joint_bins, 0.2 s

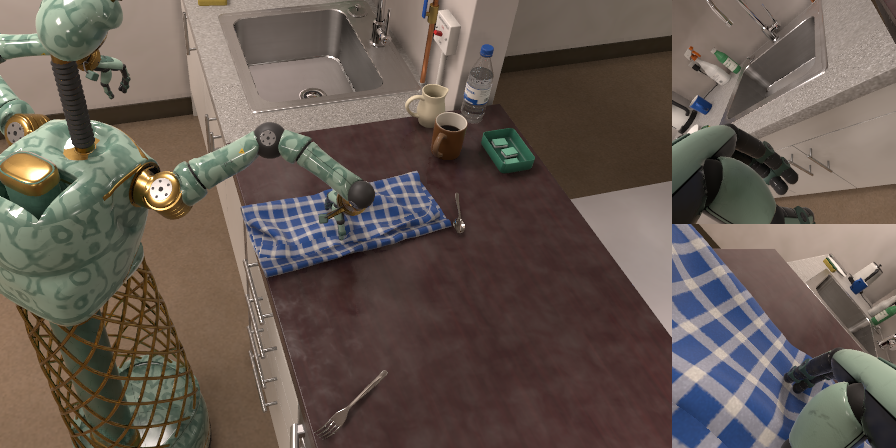R joints 121 31 -71 72 -103 97 41, 313 -444 12, 1 2 -100, 70 71 2, 81, tips 13 -7 102, 18 89 104, 3 89 105. L joints 147 69 64 133 93 75 -126, 345 190 103, 0 0 -100, -98 17 0, 22, tips 13 -22 105, 18 -57 106, 4 -57 106. Torso joints 683. Camera -709 -927 1173, 63 30 -72, 48 -88 5

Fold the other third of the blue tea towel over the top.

128 123 130 131 129 126 130 255 128 128 128 128 128 128 128 128 128 128 128 128 128 128 128 128 71 128 128 128 128 128 128 128 128 128 128
